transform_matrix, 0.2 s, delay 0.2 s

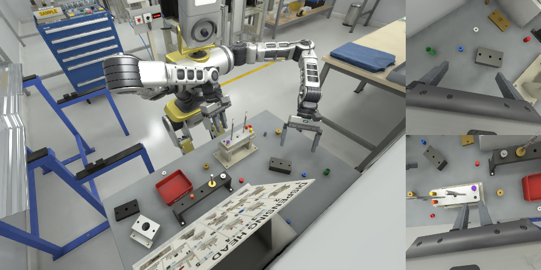R 302 -75 171, 36 4 -93, 9 -100 0, 22. L 510 158 84, 35 -46 -82, -80 -60 0, 109. Base. Camera 722 -428 714, -58 36 -73, 57 82 -5
right matrix: 0.928 0.086 0.363 0.302 0.078 -0.996 0.036 -0.075 0.365 -0.005 -0.931 0.171; gripper: 0.022
left matrix: 0.493 -0.798 0.347 0.510 -0.653 -0.603 -0.459 0.158 0.575 0.000 -0.818 0.084; gripper: 0.109
base: 0.000 0.000 0.000

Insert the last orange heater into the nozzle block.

right matrix: 0.935 0.136 0.329 0.332 0.128 -0.991 0.046 -0.170 0.332 -0.001 -0.943 0.164; gripper: 0.032
left matrix: 0.495 -0.796 0.348 0.509 -0.652 -0.605 -0.456 0.158 0.574 -0.001 -0.819 0.084
